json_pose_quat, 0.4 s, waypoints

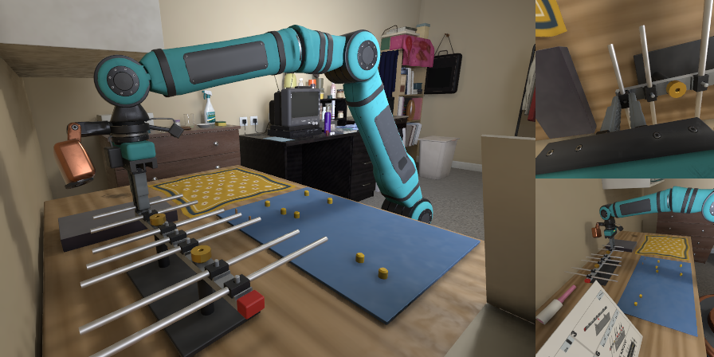R 854 -328 114, 0 0 -100, 19 98 0, 15. Base. Camera 1112 200 303, -75 -60 -27, -62 79 -3
{"arm": {"position": [0.854, -0.328, 0.114], "rotation": [0.000, -0.095, -0.995, 0.000], "gripper": 0.015}, "base": [0.000, 0.000, 0.000]}

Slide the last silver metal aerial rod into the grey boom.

{"arm": {"position": [0.854, -0.328, 0.106], "rotation": [0.000, -0.092, -0.996, 0.000], "gripper": 0.000}}
